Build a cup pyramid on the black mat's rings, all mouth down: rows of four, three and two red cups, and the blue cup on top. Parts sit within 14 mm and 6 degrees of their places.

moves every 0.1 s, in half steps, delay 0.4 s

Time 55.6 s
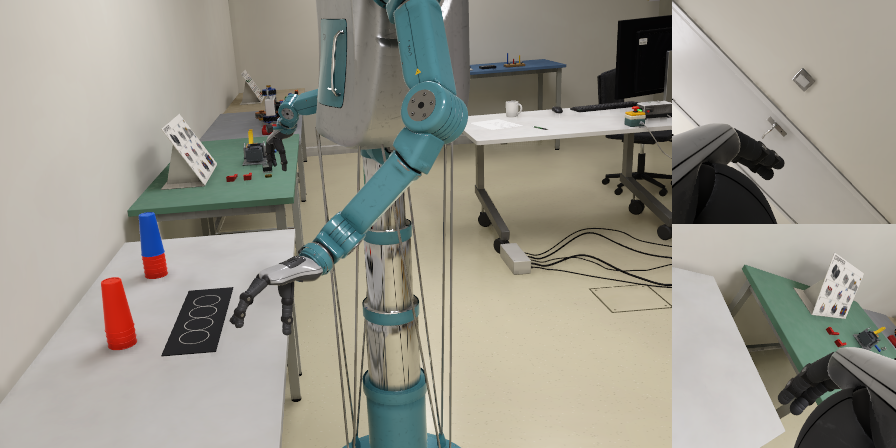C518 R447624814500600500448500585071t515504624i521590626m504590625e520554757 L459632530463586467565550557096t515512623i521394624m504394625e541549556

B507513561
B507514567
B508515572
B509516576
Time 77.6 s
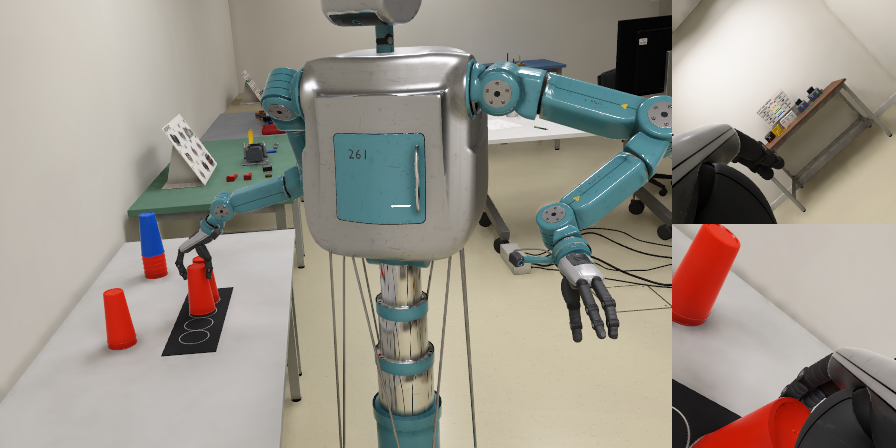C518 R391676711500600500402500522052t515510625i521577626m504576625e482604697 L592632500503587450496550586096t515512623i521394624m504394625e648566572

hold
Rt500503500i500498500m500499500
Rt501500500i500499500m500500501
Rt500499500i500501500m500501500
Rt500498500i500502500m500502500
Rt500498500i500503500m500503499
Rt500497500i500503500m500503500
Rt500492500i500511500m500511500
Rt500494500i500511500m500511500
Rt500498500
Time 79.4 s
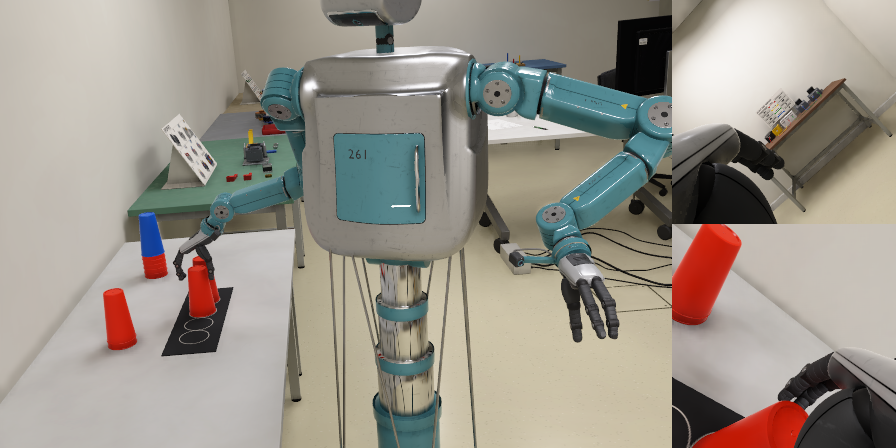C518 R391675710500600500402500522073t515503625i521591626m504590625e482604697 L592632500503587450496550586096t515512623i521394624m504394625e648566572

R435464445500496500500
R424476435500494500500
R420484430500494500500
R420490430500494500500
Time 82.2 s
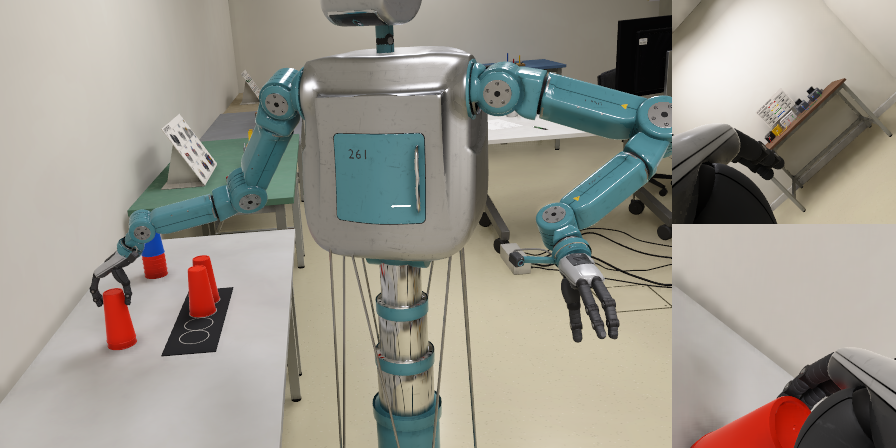C518 R344674671500600500401500512056t516510625i521583626m504579626e438609679 L592632500503587450496550586096t515512623i521394624m504394625e648566572

Ri500494500
Rt500505499i500498499m500498499
Rt501507499m500497499
R500500500i500498499
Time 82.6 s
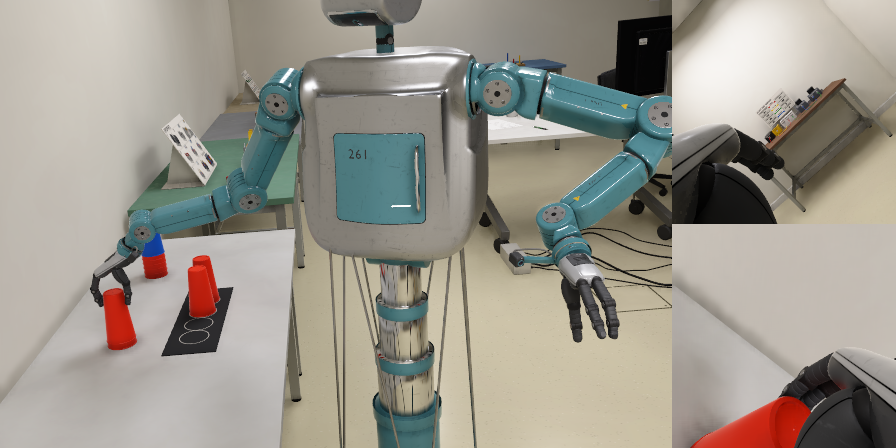C518 R344674671500600500401500512054t515509625i521579626m504578626e438609679 L592632500503587450496550586096t515512623i521394624m504394625e648566572

R500490500t501506500
R500478500t500505500m500497500
R500454500
R499428498
R500404500
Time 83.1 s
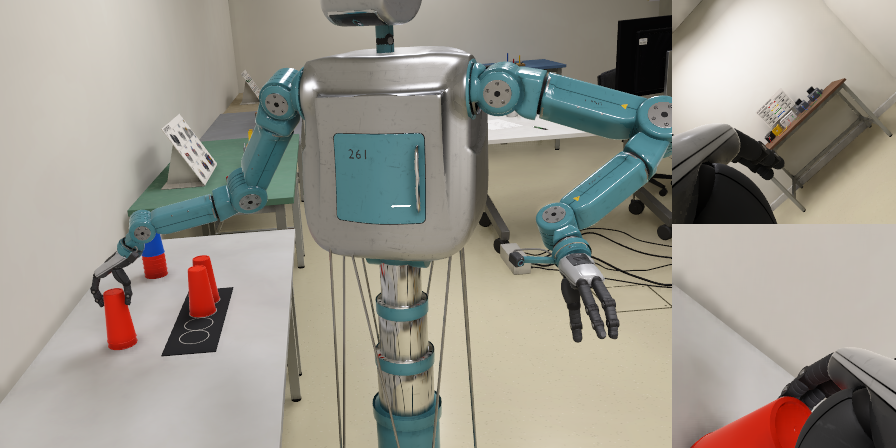C518 R344674671500600500401500512052t515511624i521578625m504577625e438609679 L592632500503587450496550586096t515512623i521394624m504394625e648566572

R498390501
R500388500
R502390499
R514408504
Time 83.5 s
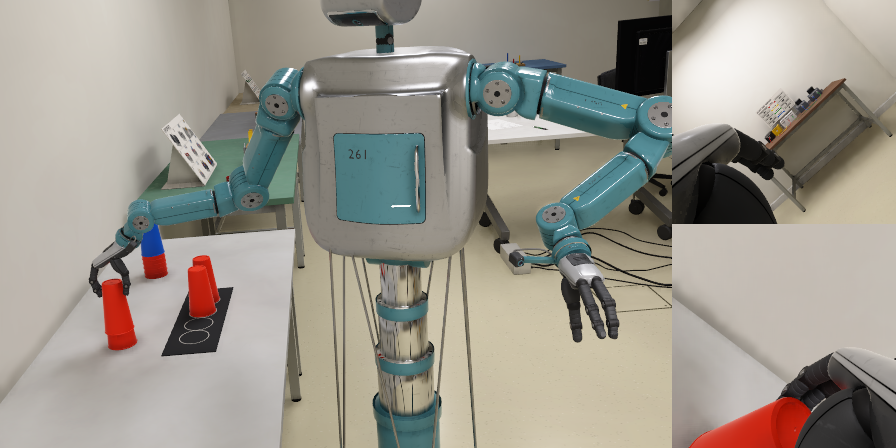C518 R344665671500600500401500513051t515511624i522578625m504577626e440608682 L592632500503587450496550586096t515512623i521394624m504394625e648566572

R530432513501502497500
R555464524
R580490533500504500500
R595520538500506500500
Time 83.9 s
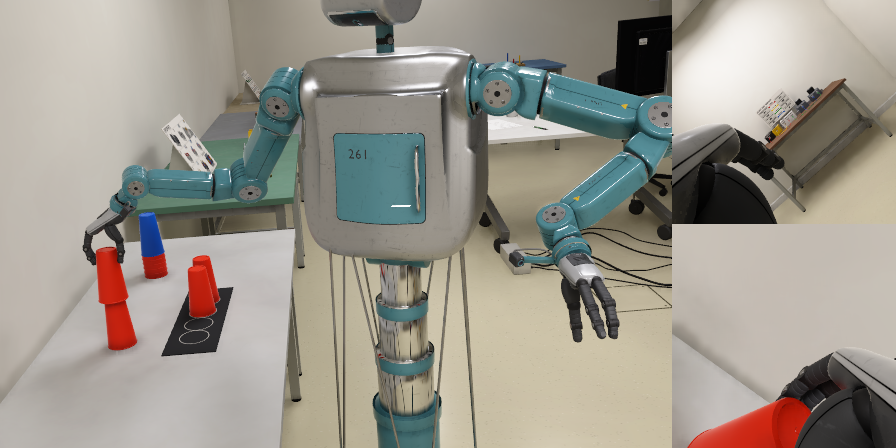C518 R344642671499600500401499513051t515511624i522578625m504577626e438604687 L592632500503587450496550586096t515512623i521394624m504394625e648567572

R596542540500506500500
R590562537499506498500
R580576533499506498500
R574586530
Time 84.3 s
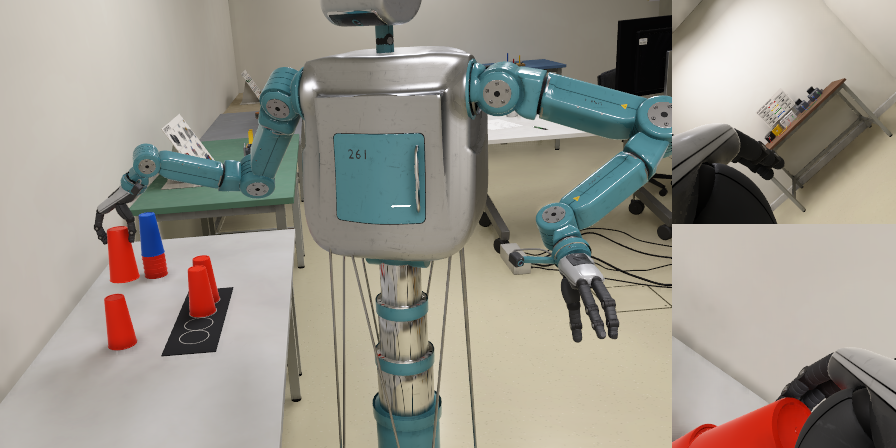C518 R355633675500600500401500514051t515511624i522578625m504577626e447604693 L592632500503587450496550586096t515512623i521394624m504394625e648567572

R571588529502504499500
R568588526502504499500e572498489
R561586523500504500500e556482510
R545574518e533476523
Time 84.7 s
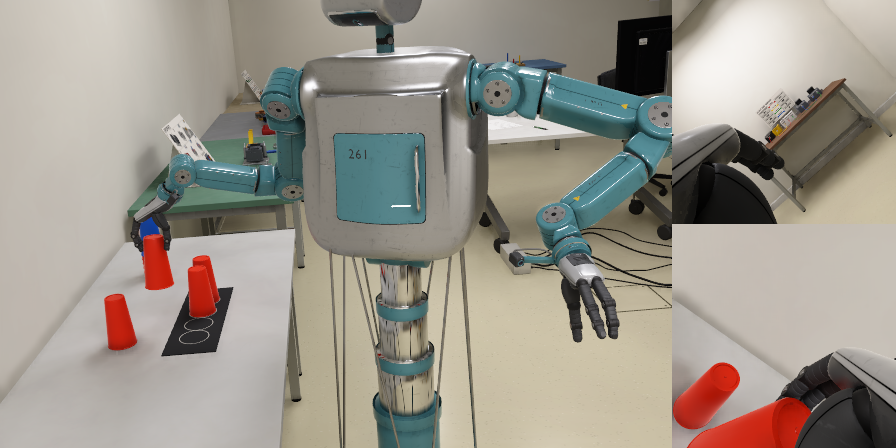C518 R374645683500600500402500519051t515511624i522578625m504577626e469608694 L592632500503587450496550586096t515512623i521394624m504394625e648567572

R527556512e513480523
R514532504e502488515
R505512502
hold
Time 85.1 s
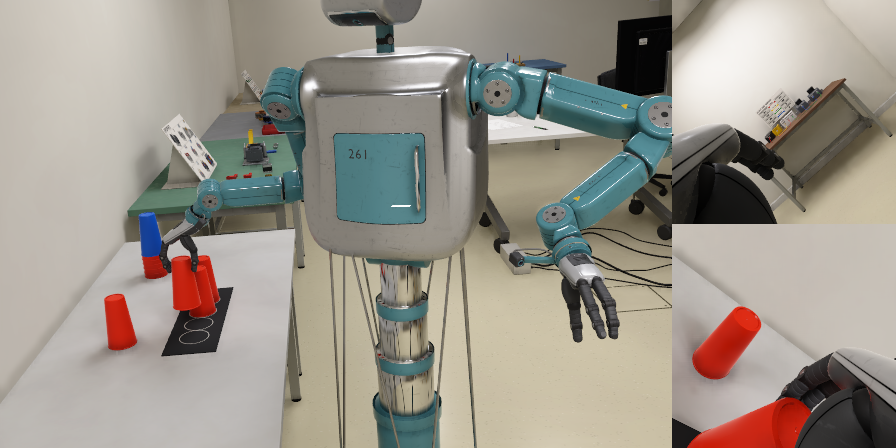C518 R388663688500600500402500521051t515511624i522578625m504577626e484607692 L592632500503587450496550586096t515512623i521394624m504394625e648566572

hold
R500502500
R497510499503500498500
R496518500507500496500
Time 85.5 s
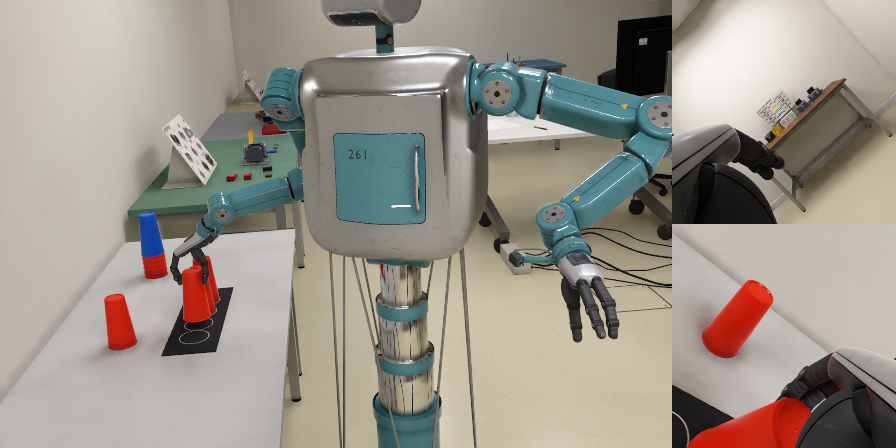C518 R392671690500600500402500522051t515511624i522578625m504577626e486604695 L592632500503587450496550586096t515512623i521394624m504394625e648566572

R497522502508500498500
R498522501
R498520501
R499514503
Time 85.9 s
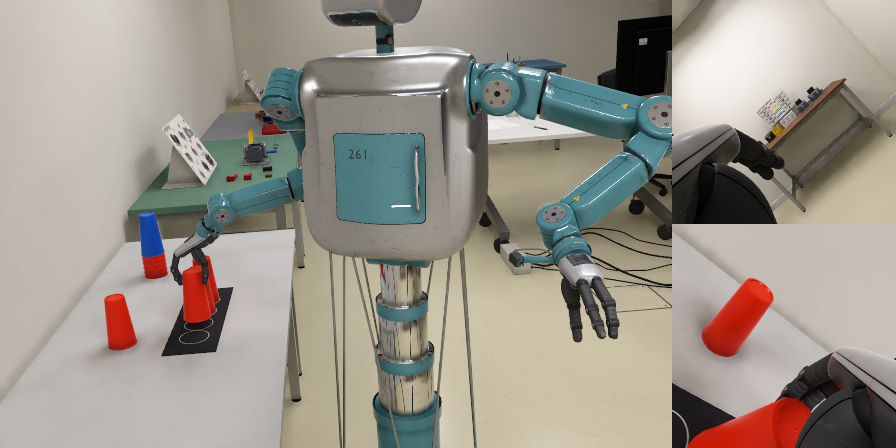C518 R392672690501600501402500522051t515511624i522578625m504577626e485605695 L592632500503587450496550586096t515512623i521394624m504394625e648566572

R500506500
hold
hold
R500500500
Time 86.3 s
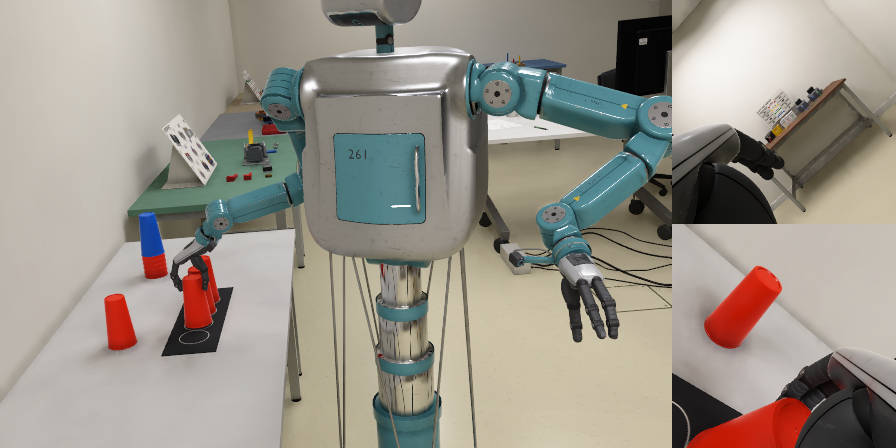C518 R392676691502600504402501522051t515511624i522578625m504577626e484607693 L592632500503587450496550586096t515512623i521394624m504394625e648566572

hold
Rt500503500i500499500m500499499
Rt500501500i500500501m500499500
Rt500499500i500501500m500501500
Rt500498500i500502500m500502500
Rt500497500i500502499m500503500
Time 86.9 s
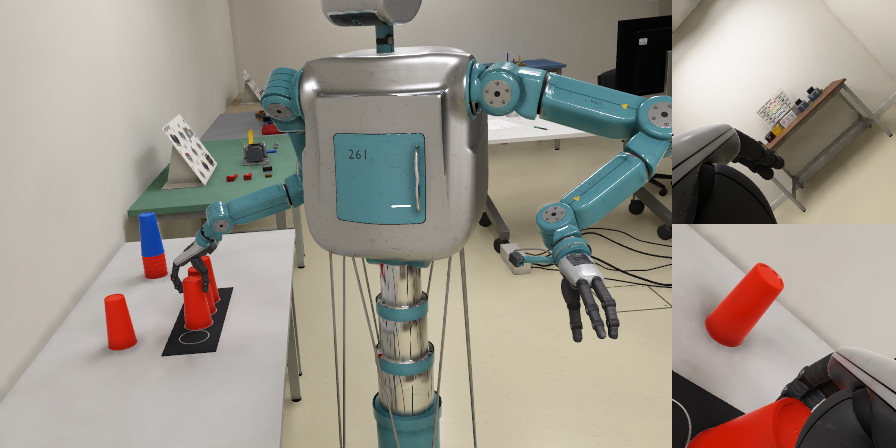C518 R392677691502600504402501522052t515511624i522578625m504577626e484607693 L592632500503587450496550586096t515512623i521394624m504394625e648566572

Rt500497500i500503500m500503500
Rt500493500i500509500m500511500
Ri500509500m500511500
Rt500497500
hold
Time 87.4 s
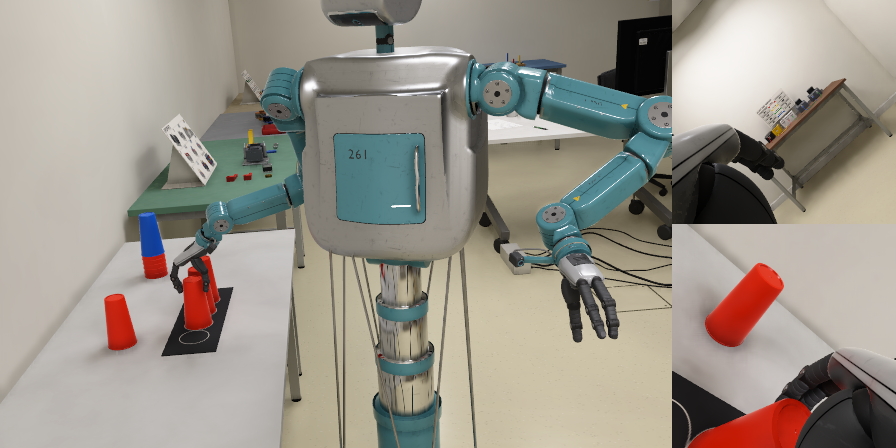C518 R392677691502600504402501522057t515508624i522580625m504579626e484607693 L592632500503587450496550586096t515512623i521394624m504394625e648566572

Rt500501500
Ri499501500
R500492500
R500476500i500501500
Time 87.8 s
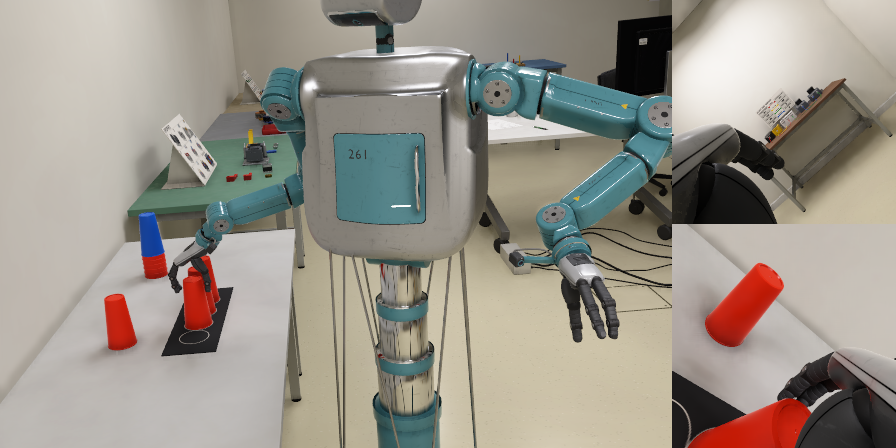C518 R392677691502600504402501522072t515503624i522589625m504591626e484607693 L592632500503587450496550586096t515512623i521394624m504394625e648566572

R500454500
R498436501
R486432496
R467440486497498499500
R442456475497496499500
R421474466498494501500
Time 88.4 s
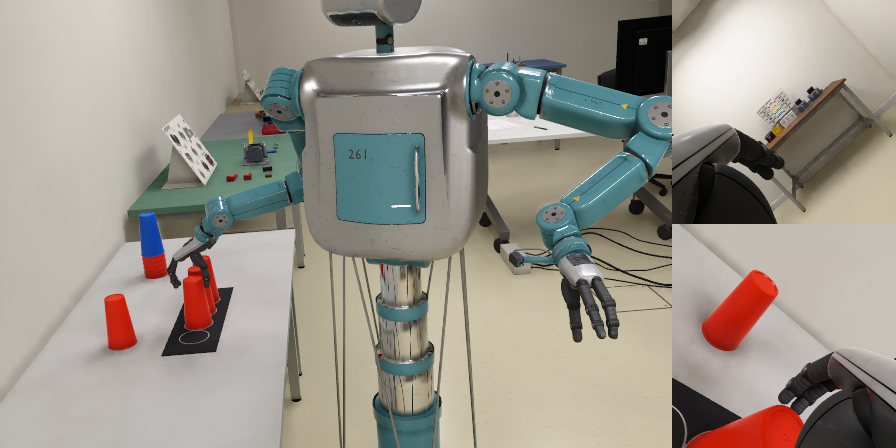C518 R392672690501600504402500522072t515503624i521590625m504591626e484606694 L592632500503587450496550586096t515512623i521394624m504394625e648567572

R407486461498494501500
R400494457498494501500
R399500458497494502500
R400504457497494502500
